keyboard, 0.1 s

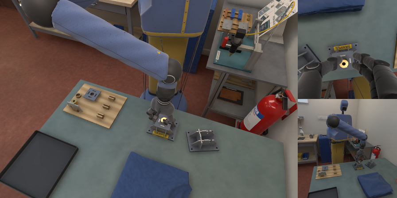R 56 801 439, -4 100 1, -85 -4 52, 28, tips 0 -26 176, 15 24 178, -15 25 178. Camera 941, 0 81 58, 100 0 0

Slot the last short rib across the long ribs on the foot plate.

> a23 r1 w7 e4
